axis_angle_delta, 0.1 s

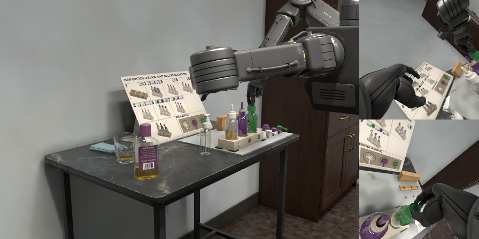R 441 -128 160, 2 -1 -100, 64 -77 2, 17, tips 11 27 103, 20 55 105, 5 58 105, -8 34 51, -17 33 46. L 473 141 223, 48 -43 -77, -57 52 -64, 25, tips 6 -21 104, 17 -79 105, 5 -37 53, -9 -36 47, -17 -35 42. Base. Camera -310 1153 397, 65 -73 -20, -75 -66 -1

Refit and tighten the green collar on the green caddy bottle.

right position: 0.0 0.1 -1.3; rotation: 0.10 0.29 0.95 3.7; gripper: 0.3; thumb: 0.7 3.7 -2.2; index: -0.3 -2.1 -0.9; middle: -0.1 -2.2 -1.1; ring: 0.0 0.0 -0.2; little: 0.0 0.0 -0.1
left position: 0.1 -0.1 -0.1; rotation: 0.22 0.97 -0.07 0.1; gripper: 2.5; thumb: 0.0 0.0 0.0; index: 0.0 0.0 0.0; middle: 0.0 0.0 0.0; ring: 0.0 0.1 0.0; little: 0.0 0.0 0.0
base: 0.0 0.0 0.0
